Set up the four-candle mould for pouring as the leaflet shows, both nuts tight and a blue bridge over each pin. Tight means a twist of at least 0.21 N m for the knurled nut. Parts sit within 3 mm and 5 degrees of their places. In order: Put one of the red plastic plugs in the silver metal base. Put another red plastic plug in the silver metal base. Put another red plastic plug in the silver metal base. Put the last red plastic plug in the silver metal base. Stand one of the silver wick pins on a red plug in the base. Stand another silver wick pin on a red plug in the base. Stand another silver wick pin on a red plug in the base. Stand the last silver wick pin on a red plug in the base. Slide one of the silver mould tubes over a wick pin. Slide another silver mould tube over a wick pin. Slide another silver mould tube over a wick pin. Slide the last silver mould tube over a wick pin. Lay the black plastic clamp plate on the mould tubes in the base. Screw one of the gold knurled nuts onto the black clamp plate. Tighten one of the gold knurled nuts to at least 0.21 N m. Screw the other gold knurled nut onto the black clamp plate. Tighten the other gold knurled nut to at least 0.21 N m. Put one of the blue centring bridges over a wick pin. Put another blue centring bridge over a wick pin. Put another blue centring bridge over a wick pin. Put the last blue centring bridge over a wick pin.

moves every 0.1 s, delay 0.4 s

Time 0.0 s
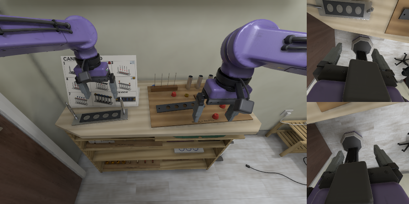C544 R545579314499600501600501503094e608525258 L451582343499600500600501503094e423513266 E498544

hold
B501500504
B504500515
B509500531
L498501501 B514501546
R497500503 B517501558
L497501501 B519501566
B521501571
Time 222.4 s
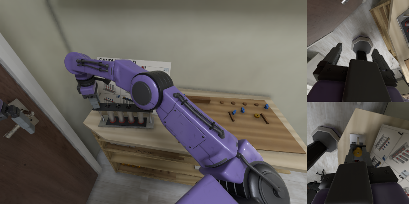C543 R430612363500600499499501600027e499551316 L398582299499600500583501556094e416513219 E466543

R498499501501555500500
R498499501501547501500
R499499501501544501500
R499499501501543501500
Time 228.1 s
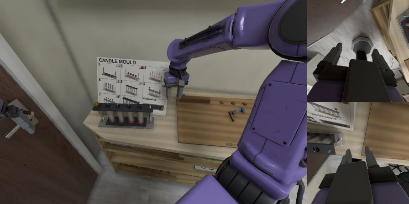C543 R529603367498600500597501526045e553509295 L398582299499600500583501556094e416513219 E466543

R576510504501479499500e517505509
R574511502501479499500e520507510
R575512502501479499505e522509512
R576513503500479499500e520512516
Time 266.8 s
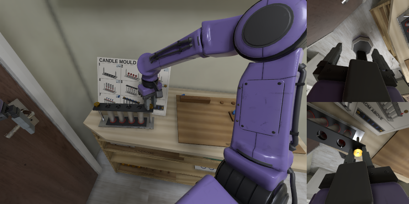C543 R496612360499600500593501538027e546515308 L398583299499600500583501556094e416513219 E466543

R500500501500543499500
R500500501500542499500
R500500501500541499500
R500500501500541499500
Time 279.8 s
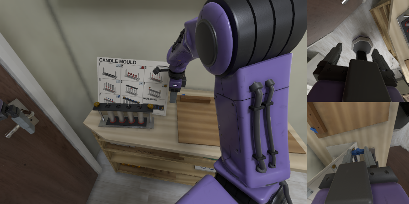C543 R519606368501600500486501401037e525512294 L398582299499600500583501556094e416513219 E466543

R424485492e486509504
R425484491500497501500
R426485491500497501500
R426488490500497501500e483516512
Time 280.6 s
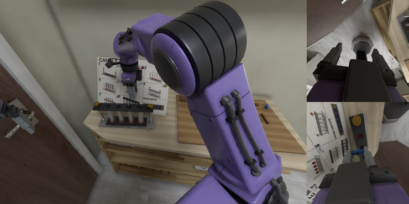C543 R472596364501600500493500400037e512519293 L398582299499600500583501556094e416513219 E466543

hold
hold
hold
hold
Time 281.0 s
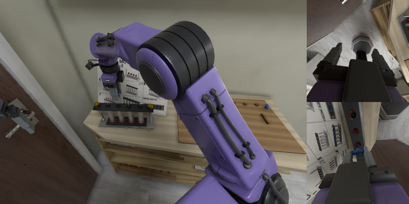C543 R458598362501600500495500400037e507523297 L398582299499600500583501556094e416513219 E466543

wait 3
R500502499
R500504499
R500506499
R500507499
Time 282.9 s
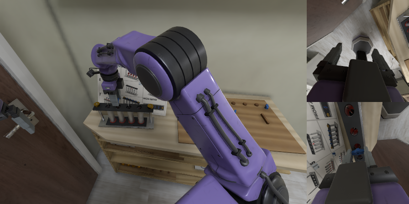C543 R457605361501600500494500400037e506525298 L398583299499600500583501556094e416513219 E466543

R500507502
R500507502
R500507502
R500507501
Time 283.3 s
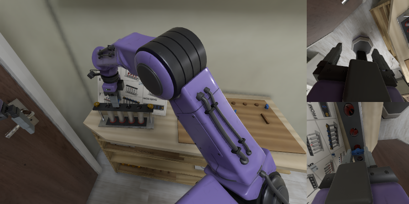C543 R457608362501600500494500400037e507525299 L398582299499600500583501556094e416513219 E466543

R500507500
R500508500
R500507500
R500505500
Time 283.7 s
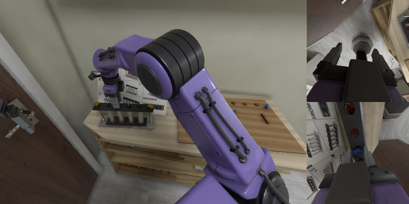C543 R457610362501600500494500400037e506526300 L398582299499600500583501556094e416513219 E466543

hold
hold
hold
hold
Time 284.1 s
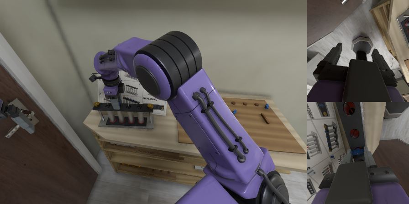C543 R457612362501600500494500400037e506527301 L398582299499600500583501556094e416513219 E466543

R500500500500500500514
R500500500500500500513
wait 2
R500498500
R500494500
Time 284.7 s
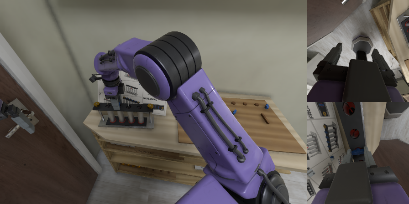C543 R457612362501600500494500400051e506527301 L398582299499600500583501556094e416513219 E466543

R500488500
R500481499
R505476500500499500503
R521472502500497500500
R541473504500494500493
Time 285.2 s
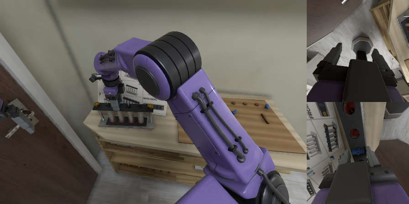C543 R457611362501600500494500400050e506527300 L398582299499600500583501556094e416513219 E466543

R558481506500492500500
R568490507500490500500
R571497508500489500500
R573500508500488500496
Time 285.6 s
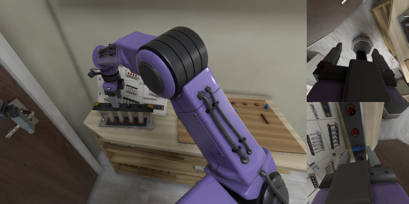C543 R460604363501600500496500400049e510522299 L398582299499600500583501556094e416513219 E466543

R573501507500488499500
R574501507500488499500
R574502507499488499500
R574502508499488500496
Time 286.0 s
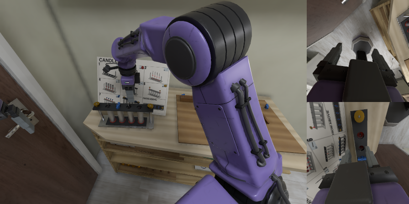C543 R480600365500600501507501400042e522515297 L398582299499600500583501556094e416513219 E466543

R574502508499488499500e545493503
R574503509500489499500
R574504509500489499500
R575505509500489499496
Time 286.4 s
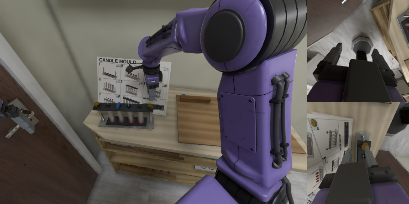C543 R504601368500600501520501402038e535511297 L398582299499600500583501556094e416513219 E466543

R574508509500488500500e533502503
R573510508500488500500e521503503
R573511508500489499500e509503505
R572511507500489499496e502504508
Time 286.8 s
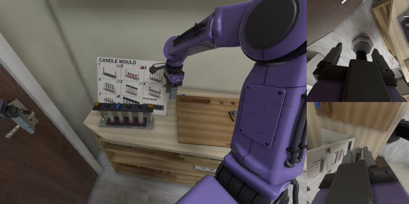C543 R527602371500600501532501405034e549510298 L398582299499600500583501556094e416513219 E466543

R572511507500489499500e499505512
R572511507500489499500e498508516
R573512507501489499500e500510519
R573514507501489499496e502514523
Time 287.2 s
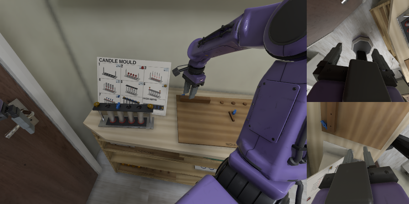C543 R550605373500600501544501410030e555511299 L398582299499600500583501556094e416513219 E466543

R573515508501488499500e508517526
R573516509500488499500e516520528
R572517509500488499500e527522525
R572519509500489499496e536525521
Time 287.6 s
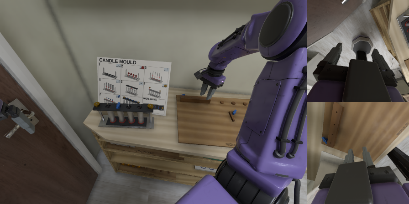C543 R572609375500600500554501416026e556514305 L398582299499600500583501556094e416513219 E466543

R570521508501489499500e541528518
R567525507501490499500
R560532506501491499500
R549537505500492499500
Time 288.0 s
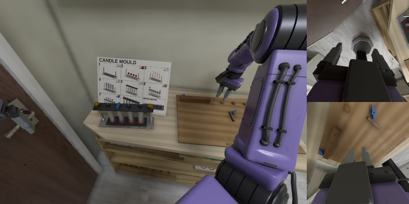C543 R595614378500600500565500424022e563520313 L398582299499600500583501556094e416513219 E466543

R532537504
R517532503501497499503
R507520502501499499500
R502510500501500500495
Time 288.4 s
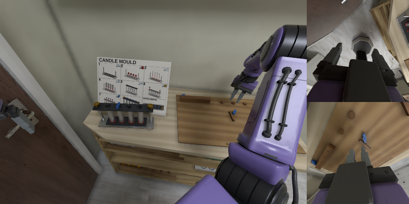C543 R615622380500600501573501431022e576530318 L398582299499600500583501556094e416513219 E466543

hold
hold
hold
hold
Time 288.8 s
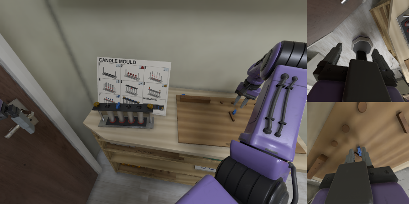C543 R621631381500600501575500434025e580536320 L398582299499600500583501556094e416513219 E466543

hold
hold
hold
R500508499
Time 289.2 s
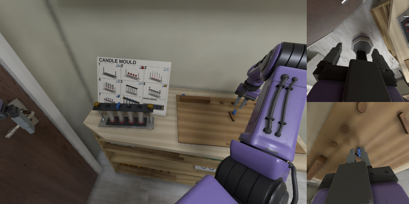C543 R622632381500600501575501434020e580536320 L398582299499600500583501556094e416513219 E466543

R500517499
R500522498500501499500
R500522499
R500515499
R500508499500500500500
hold
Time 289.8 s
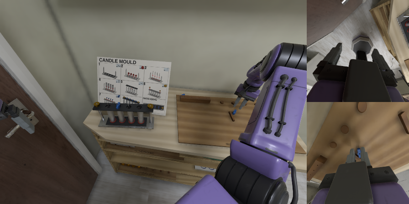C543 R622635381500600501575501434020e581538321 L398582299499600500583501556094e416513219 E466543

hold
hold
R500500500500500500480
hold
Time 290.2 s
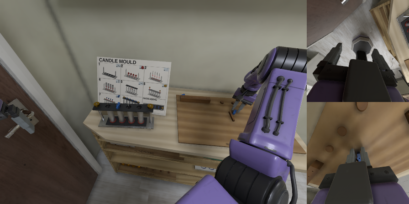C543 R622640381501600501575500433020e581539322 L398582299499600500583501556094e416513219 E466543

hold
hold
hold
hold
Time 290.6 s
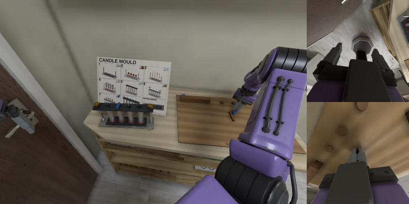C543 R622640381500600501575500434009e581539322 L398582299499600500583501556094e416513219 E466543

R497488499
R491477498500499500500
R474469496500497500500
R456468492500495500500
R440471489500494500500
R432474487499493500500
R428477487499492500500
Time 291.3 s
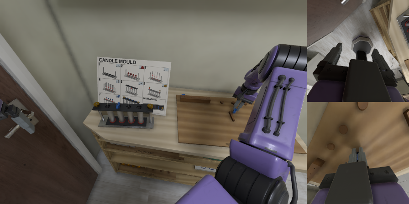C543 R619635380500600501575501434009e578535320 L398582299499600500583501556094e415513219 E466543

R427479487499492501500
R426479488499491501500
R425479488499492501500
R425479487499492501500
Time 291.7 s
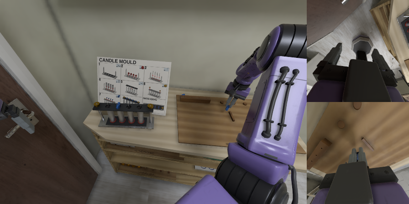C543 R600626377501600502580500440009e567523315 L398582299499600500583501556094e416513219 E466543

R424479486499492500500
R424479486499491500500
R424478487500491501500
R425478487500492501500
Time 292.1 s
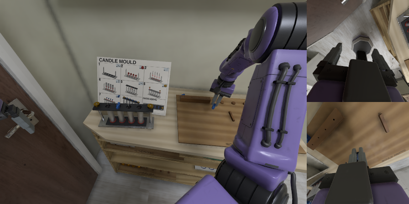C543 R577619373501600501585500447009e554515308 L398582299499600500583501556094e416513219 E466543

R426478487500492501500
R427478487499492501500
R427478487499492501500
R426480488499492501500
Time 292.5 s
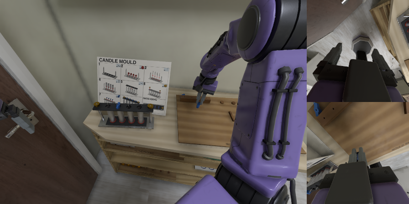C543 R553612369501600502589500455009e543511299 L398582299499600500583501556094e416513219 E466543

R425481490500491500500
R424482492500491501500
R423483493499491501500
R422485495499492501500
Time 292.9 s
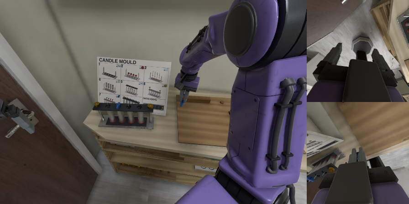C543 R531606365500600501593500463009e534509292 L398582299499600500583501556094e416513219 E466543

R421487496499492501500
R421489499500491500500
R422491501500491501500
R422494502500491501500e476517518
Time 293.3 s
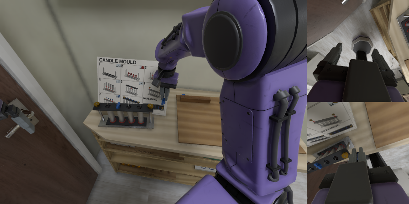C543 R507600363500600501596500471009e526510289 L398582299499600500583501556094e416513219 E466543

R423495503500491501500e478520523
R423497506500492501500e476526527
R423497509500492501500
R424499511500492501500
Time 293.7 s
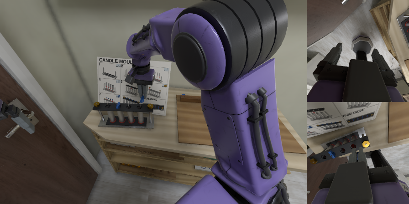C543 R483597363501600501598500480009e517515291 L398582299499600500583501556094e416513219 E466543

R429500512500492501500
R446505510
R464509506500496501500
R482509503
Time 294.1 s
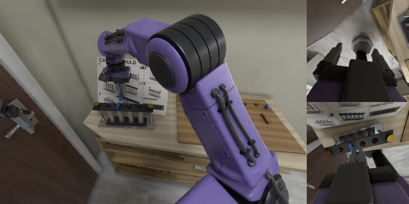C543 R458596365501600501599499489009e509524300 L398582299499600500583501556094e416513219 E466543

hold
R497502501
hold
hold
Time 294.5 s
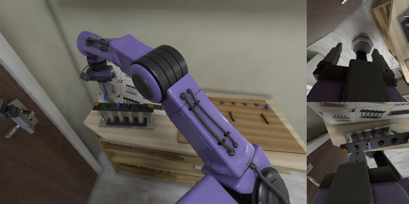C543 R445598368500600500600500495009e502535307 L398582299499600500583501556094e416513219 E466543

hold
R501500500
hold
hold
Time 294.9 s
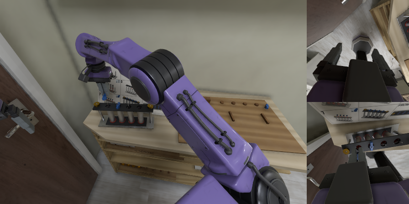C543 R443598368500600501600500495009e502536308 L398582299499600500583501556094e416513219 E466543

hold
hold
R500501500
R500503501
R500505501
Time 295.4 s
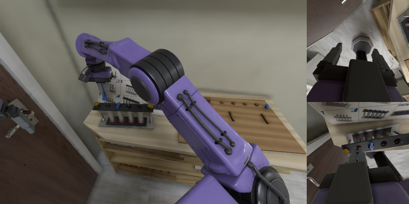C543 R444598368500600500600500495009e502536307 L398582299499600500583501556094e416513219 E466543

R500507501
R500507501501500500500
R500508501
R500508501
R500508501
R500508501
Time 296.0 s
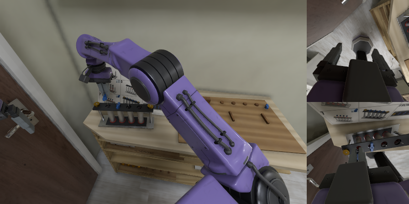C543 R444600368500600500600500495009e501537308 L398582299499600500583501556094e416513219 E466543

R501508501
R501508500
R501508500e502500503
R500507500e503500504
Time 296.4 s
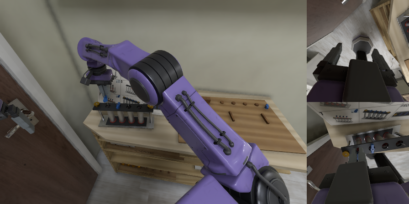C543 R444602369500600501600500495009e501537308 L398582299499600500583501556094e416513219 E466543

R500507500
R500508500
R500508499
R500508499
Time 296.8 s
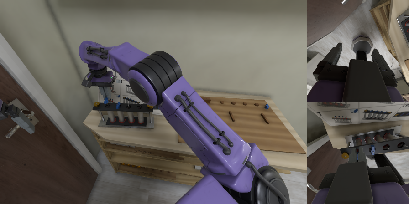C543 R444605369500600501600500495009e501538308 L398582299499600500583501556094e416513219 E466543

R500507498
R501507498
R501507499
R501507499
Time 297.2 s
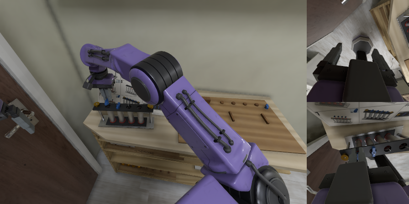C543 R444608369500600501600500495009e501538309 L398582299499600500583501556094e416513219 E466543

R500508500
R500508500
R500507500
hold
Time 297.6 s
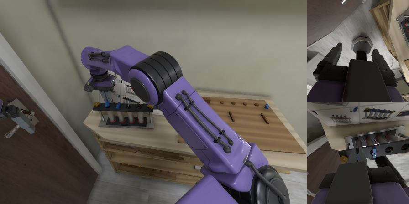C543 R444610368500600501600500495009e501538309 L398582299499600500583501556094e416513219 E466543

R500502500
hold
hold
hold
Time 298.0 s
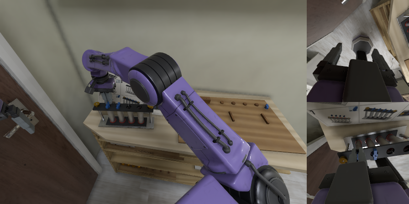C543 R444612368500600501600500495009e501539309 L398582299499600500583501556094e416513219 E466543

R500501500500500500514
R500501500500500500513
hold
hold
R500497500
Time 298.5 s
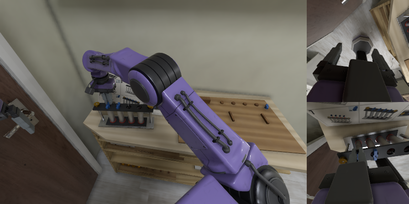C543 R444613368500600501600500495010e501539309 L398582299499600500583501556094e416513219 E466543

R500492500
R500486500
R500480500
R504471500500501500500
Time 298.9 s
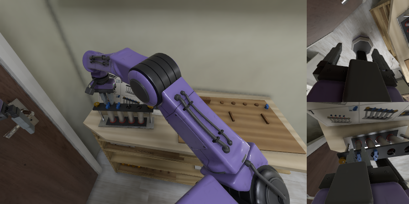C543 R444613368500600501600500495022e501539309 L398582299499600500583501556094e416513219 E466543

R513460500500503500500
R527455500500505500500
R544461498500508500500
R559472496499510500500
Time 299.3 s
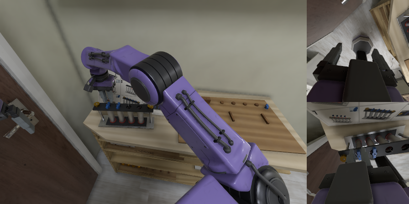C543 R444607368500600501600500495022e502537308 L398582299499600500583501556094e416513219 E466543

R568483495499512500500
R572491496498513500500
R573496498498514500500
R573498499498514500500
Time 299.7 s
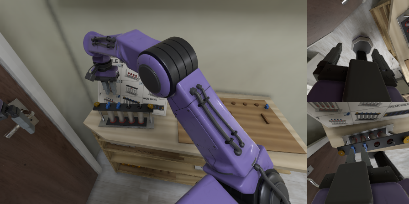C543 R455595368500600502599501488022e509527304 L398582299499600500583501556094e416513219 E466543

R573498499499514500500
R573498498499513500500
R574498499499514500500
R574498501499514500503
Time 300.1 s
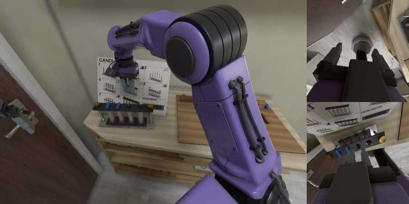C543 R477593368499600500596501473022e521516299 L398582299499600500583501556094e416513219 E466543

R574498506499514499500
R573498511498514499500
R571498518498514499500
R568499525499515500503
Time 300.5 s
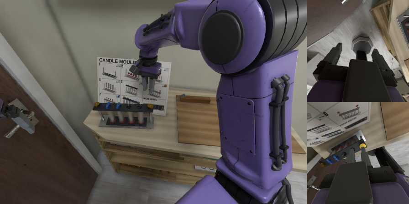C543 R500592368498600500591501459022e532510294 L398582299499600500583501556094e416513219 E466543

R564500535499515500496
R559500543499515500500
R553500552499514500500
R546500558500513500500
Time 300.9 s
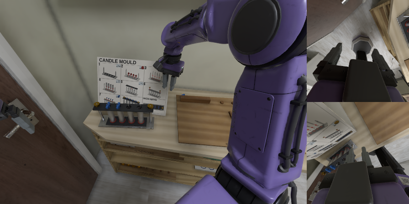C543 R523591372498600498584501446025e540509295 L398582299499600500583501556094e416513219 E466543

R539499562500512500500
R532503563500511500500
R527512563500510500500
R522527557501509499500
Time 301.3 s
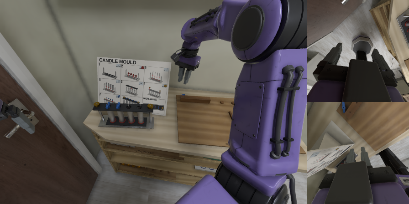C543 R540591387497600497575501433021e546515307 L398582299499600500583501556094e416513219 E466543

R517544547501507499500
R512558535501505500500
R508567524501504500500
R506570516
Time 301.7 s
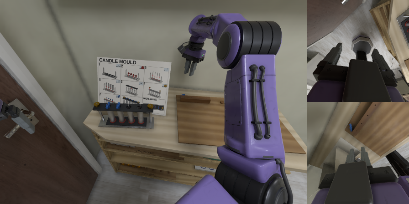C543 R549593407496600497567500425021e549530325 L398582299499600500583501556094e416513219 E466543

R503569511
R501562507
R500551504
R500536502
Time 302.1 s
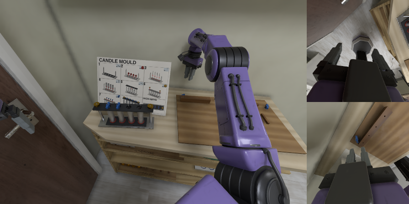C543 R553612416497600497563499422021e550545334 L398582299499600500583501556094e416513219 E466543

hold
R500509500
hold
hold
